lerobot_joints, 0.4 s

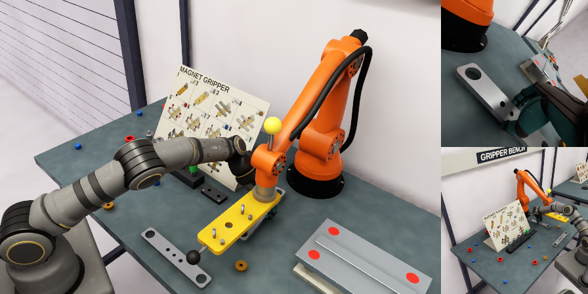R joints 13 60 31 65 -71 66 104, 630 -52 18, 0 0 -100, 38 -92 0, 32, tips 11 18 104, 16 62 105, 3 62 105. Torso joints 553. Base. Camera 146 -597 782, 42 68 -60, 86 -52 1
{"j1.pos": 13.1, "j2.pos": 59.6, "j3.pos": 31.3, "j4.pos": 65.0, "j5.pos": -71.1, "j6.pos": 66.5, "j7.pos": 104.3, "grip.pos": 39, "thumb_x.pos": 11.3, "thumb_y.pos": 17.6, "thumb_z.pos": 104.3, "index_x.pos": 15.9, "index_y.pos": 61.6, "index_z.pos": 105.0, "middle_x.pos": 2.9, "middle_y.pos": 62.1, "middle_z.pos": 105.4, "t1.pos": 553.1, "forward.pos": 0.0, "left.pos": 0.0, "turn_left.pos": 0.0}

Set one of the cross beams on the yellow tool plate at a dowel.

{"j1.pos": 14.5, "j2.pos": 50.3, "j3.pos": 32.0, "j4.pos": 80.6, "j5.pos": -70.4, "j6.pos": 65.2, "j7.pos": 111.9, "grip.pos": 21, "thumb_x.pos": 15.7, "thumb_y.pos": 53.5, "thumb_z.pos": 89.3, "index_x.pos": 16.5, "index_y.pos": 37.5, "index_z.pos": 97.1, "middle_x.pos": 3.6, "middle_y.pos": 48.2, "middle_z.pos": 101.0, "t1.pos": 553.2, "forward.pos": 0.1, "left.pos": 0.0, "turn_left.pos": 0.0}
